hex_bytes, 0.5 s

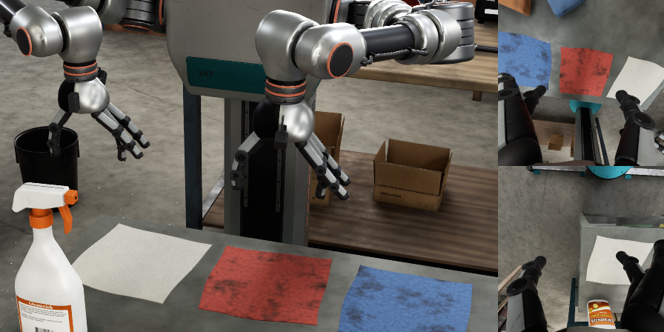R -291 676 1401, 2 100 -1, 99 -2 -16, 112, tips 0 -66 146, 23 102 129, 0 63 147, -23 102 129. L 56 601 1132, -2 100 1, -99 -2 16, 111, tips 0 66 145, 23 -99 132, 0 -63 147, -23 -99 132. Camera 1604, 1 45 89, 100 -1 0

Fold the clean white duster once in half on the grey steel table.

5D191492872F7B33915FA8008828018008008008006FB7F98008008006A5BAAA0B7367AF38B5C98007807FC8008008008008F6804800800800
